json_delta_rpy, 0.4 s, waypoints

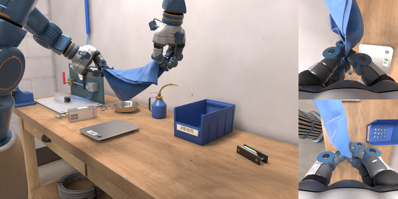R 284 -560 327, 27 15 -95, 65 -76 7, 0, tips 0 -8 112, 16 8 114, -16 8 114. L 402 -339 280, 29 -75 -60, -44 45 -78, 0, tips 0 2 114, 21 -4 118, -21 -1 116. Camera -481 -541 385, 97 4 -23, 4 -100 0

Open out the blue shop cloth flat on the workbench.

{"right": {"position": {"x": 1.0, "y": -2.8, "z": -5.5}, "rotation": {"roll": 0.8, "pitch": -1.4, "yaw": 0.1}, "thumb": {"thumb_x": 0.0, "thumb_y": 3.9, "thumb_z": -2.5}, "index": {"index_x": -0.9, "index_y": -4.2, "index_z": -2.5}, "middle": {"middle_x": 0.6, "middle_y": -3.9, "middle_z": -3.2}}, "left": {"position": {"x": 2.5, "y": -0.7, "z": 35.7}, "rotation": {"roll": 3.7, "pitch": -10.4, "yaw": -0.3}, "thumb": {"thumb_x": 0.0, "thumb_y": -12.5, "thumb_z": -10.2}, "index": {"index_x": -5.8, "index_y": 12.4, "index_z": -8.1}, "middle": {"middle_x": 6.5, "middle_y": 7.7, "middle_z": -5.0}}}
